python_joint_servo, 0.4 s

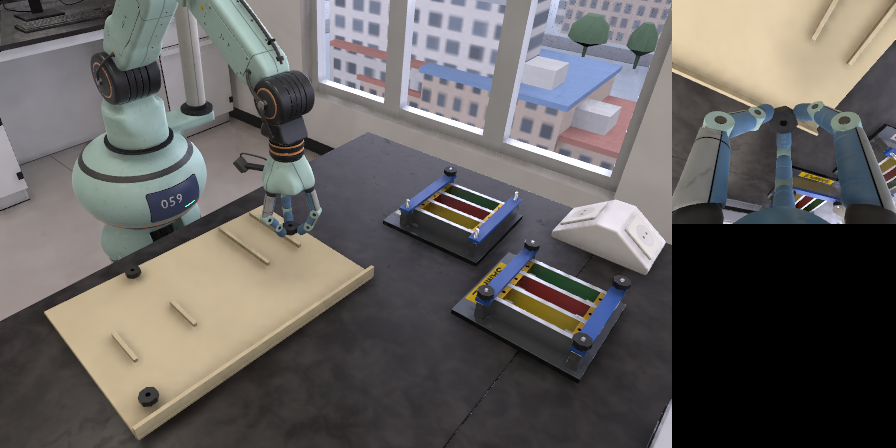R joints 2 34 88 0 54 -87, 554 -24 167, -1 -1 -100, 8 100 -1, 25, tips 0 -21 146, 18 10 146, -18 10 146. Torso joints 322. Base. Camera 1146 -557 733, -54 61 -58, 74 67 0
arm.servo_j([0.039, 0.594, 1.539, -0.006, 0.946, -1.522])
arm.gripper.move(0.025)
arm.move_thumb(0.000, -0.021, 0.146)
arm.move_index(0.018, 0.010, 0.146)
arm.move_middle(-0.018, 0.010, 0.146)
torso.move(0.322)
base.move(0.000, 0.000, 0.000)

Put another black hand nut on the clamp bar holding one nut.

arm.servo_j([-0.136, 0.633, 1.467, -0.017, 0.974, -1.908])
arm.gripper.move(0.010)
arm.move_thumb(0.000, -0.011, 0.141)
arm.move_index(0.007, 0.001, 0.140)
arm.move_middle(-0.007, 0.001, 0.140)
